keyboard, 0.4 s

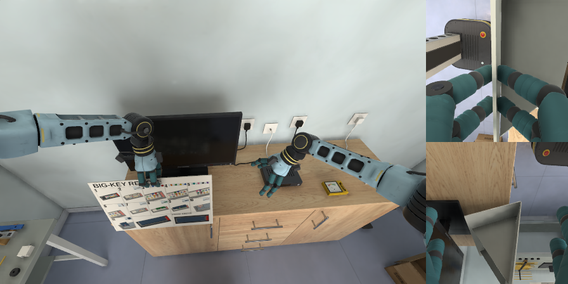R 192 601 379, -50 87 -4, 8 0 -100, 112, tips 19 -66 131, 19 66 131, -19 66 131, -19 -66 131. L -211 539 323, 1 97 -24, -6 24 97, 0, tips 19 5 130, 19 -8 130, -19 -7 130, -19 5 130. Base. Head 0 46. Camera 1633, 0 72 69, 100 0 0

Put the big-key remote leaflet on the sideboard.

L> f8 w1
